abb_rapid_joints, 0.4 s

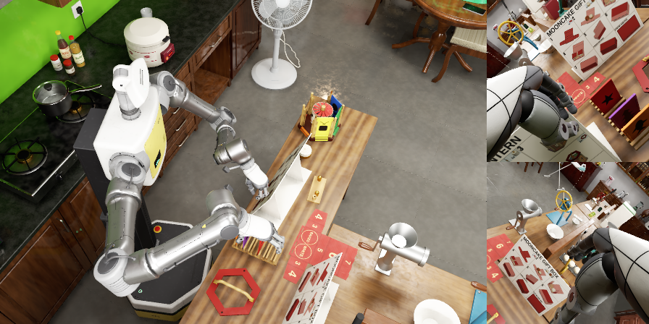R joints 70 95 -41 101 -88 79 -153, 559 -401 643, 0 0 -100, 100 0 0, 104, tips 9 -10 133, 25 112 135, 6 113 135, -11 113 131. L joints 34 24 -54 126 18 -92 46, 514 -4 287, 0 0 -100, -87 50 0, 11, tips 16 -37 133, 25 -64 135, 6 -64 135, -11 -43 71. Torso joints 932. Base. Camera 585 -1044 1898, -7 60 -80, 99 13 1
T_ROB_R: MoveAbsJ [70.4,95.5,-41.5,100.8,-88.4,79.3,-153.0], vmax, fine, tool0;
T_ROB_R: g_MoveTo 103.7;
T_ROB_R: Set_thumb [8.8,-9.9,133.1];
T_ROB_R: Set_index [24.9,112.3,134.9];
T_ROB_R: Set_middle [6.5,112.6,135.3];
T_ROB_R: Set_ring [-11.4,113.1,131.3];
T_ROB_L: MoveAbsJ [33.9,23.6,-54.0,126.3,18.4,-91.8,45.8], vmax, fine, tool0;
T_ROB_L: g_MoveTo 10.6;
T_ROB_L: Set_thumb [16.4,-37.2,133.3];
T_ROB_L: Set_index [25.3,-64.0,134.6];
T_ROB_L: Set_middle [6.3,-64.1,134.5];
T_ROB_L: Set_ring [-10.7,-43.5,70.9];
Set_torso [931.7];
Set_base [0.0,0.0,0.0];

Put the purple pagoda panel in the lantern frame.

T_ROB_R: MoveAbsJ [70.5,95.5,-41.5,100.9,-88.4,79.3,-152.9], vmax, fine, tool0;
T_ROB_R: Set_index [24.9,112.2,134.9];
T_ROB_R: Set_middle [6.5,112.5,135.3];
T_ROB_L: MoveAbsJ [31.8,11.6,-62.9,114.6,3.1,-93.6,56.6], vmax, fine, tool0;
T_ROB_L: g_MoveTo 13.5;
T_ROB_L: Set_thumb [16.3,-35.6,134.6];
T_ROB_L: Set_index [26.1,-65.8,135.8];
T_ROB_L: Set_middle [6.4,-65.5,135.9];
T_ROB_L: Set_ring [-10.7,-43.5,71.9];
Set_base [-0.1,0.0,0.0];
